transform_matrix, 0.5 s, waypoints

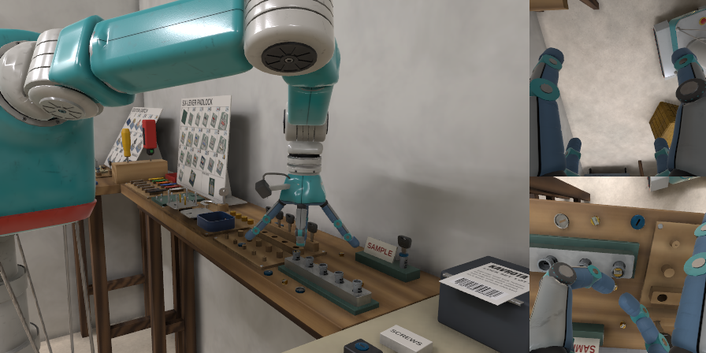R 360 -440 43, -4 -1 -100, 85 52 -4, 11, tips 0 -14 110, 94 0 111, 0 11 109, -91 0 113. L 269 502 236, 0 0 -100, 42 -91 0, 126, tips 0 73 123, 73 0 123, 0 -73 123, -73 0 123. Base. Camera -240 -864 294, 75 64 -18, 65 -76 0
right matrix: -0.523 0.851 -0.039 0.360 0.852 0.523 -0.006 -0.440 0.015 -0.037 -0.999 0.043; gripper: 0.011; thumb: 0.000 -0.014 0.110; index: 0.094 0.000 0.111; middle: 0.000 0.011 0.109; ring: -0.091 0.000 0.113
left matrix: 0.906 0.424 -0.002 0.269 0.424 -0.906 0.003 0.502 0.000 -0.004 -1.000 0.236; gripper: 0.126; thumb: 0.000 0.073 0.123; index: 0.073 0.000 0.123; middle: 0.000 -0.073 0.123; ring: -0.073 0.000 0.123
base: 0.000 0.000 0.000

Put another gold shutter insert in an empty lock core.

right matrix: -0.932 0.362 -0.017 0.371 0.361 0.931 0.052 -0.445 0.035 0.042 -0.998 0.037; gripper: 0.016; thumb: 0.000 -0.014 0.111; index: 0.096 0.000 0.109; middle: 0.000 0.015 0.111; ring: -0.095 0.000 0.109
left matrix: 0.906 0.424 -0.002 0.269 0.424 -0.906 0.003 0.502 -0.001 -0.004 -1.000 0.236; index: 0.072 0.000 0.123
